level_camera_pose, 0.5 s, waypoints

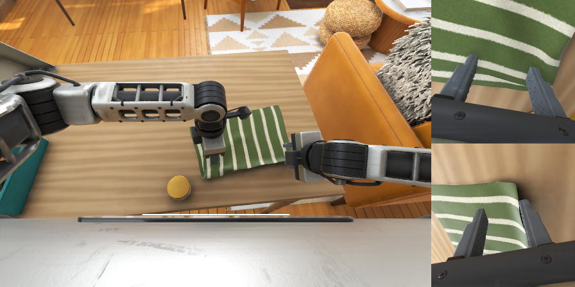R 206 485 212, -5 90 44, 10 44 -89, 40. L -11 487 227, 0 100 -1, 18 -1 -98, 60. Base. Head 0 63. Camera 520, 0 89 45, 100 0 0
R552621303495590544510544411040 L497622307500600499518499402060 B500500500 E500500

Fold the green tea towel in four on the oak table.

R552614305496594535510535407047 L497618312500600499540499408058 E501500
